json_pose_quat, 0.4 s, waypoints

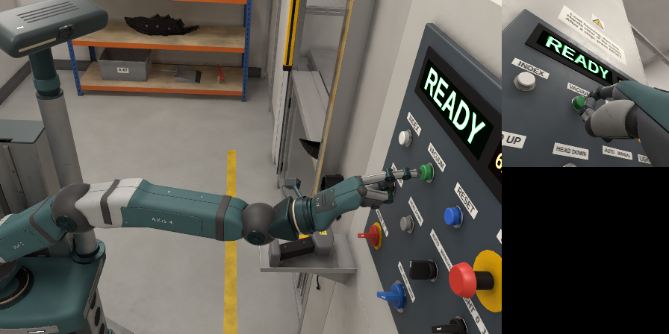R 222 823 376, -5 99 -12, 40 13 91, 0, tips 33 78 94, 28 111 121, 6 41 64. Camera 747 539 817, -81 6 -59, 3 100 6
{"arm": {"position": [0.222, 0.823, 0.376], "rotation": [0.151, -0.137, -0.737, -0.645], "gripper": 0.000, "thumb": [0.033, 0.078, 0.094], "index": [0.028, 0.111, 0.121], "middle": [0.006, 0.041, 0.064]}}

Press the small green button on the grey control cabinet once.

{"arm": {"position": [0.219, 0.774, 0.379], "rotation": [0.162, -0.147, -0.737, -0.640], "thumb": [0.032, 0.079, 0.095], "index": [0.028, 0.110, 0.121], "middle": [0.006, 0.040, 0.064]}}
